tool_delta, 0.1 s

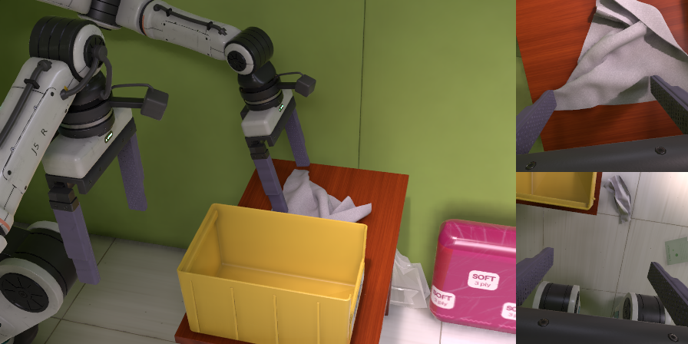R -213 554 634, 0 100 0, -28 0 -96, 128. L 18 722 948, 23 97 -6, -32 1 -95, 128. Camera 1107, -3 59 81, 100 6 0

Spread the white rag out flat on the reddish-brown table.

L496502515500502500500
